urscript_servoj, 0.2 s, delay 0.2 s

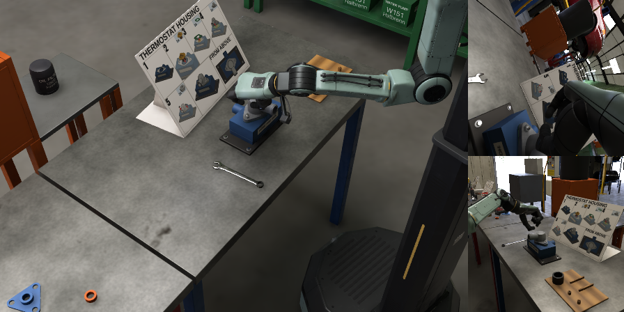R joints -53 -9 110 -39 -61 16, 451 280 133, 42 -25 -87, 78 59 20, 5, tips 22 39 129, 24 74 131, 8 52 90, -13 48 80. Torso joints 844. Camera -530 1148 1276, 53 -44 -72, -65 -76 -1
servoj([-0.9267, -0.1630, 1.9190, -0.6833, -1.0590, 0.2847])
rq_move(243)
set_thumb([0.022, 0.039, 0.129])
set_index([0.024, 0.074, 0.131])
set_middle([0.008, 0.052, 0.090])
set_ring([-0.013, 0.048, 0.080])
set_torso([0.844])

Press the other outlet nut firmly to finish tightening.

servoj([-0.9215, -0.1612, 1.8239, -0.7145, -0.9809, 0.3525])
set_thumb([0.023, 0.039, 0.128])
set_index([0.024, 0.073, 0.130])
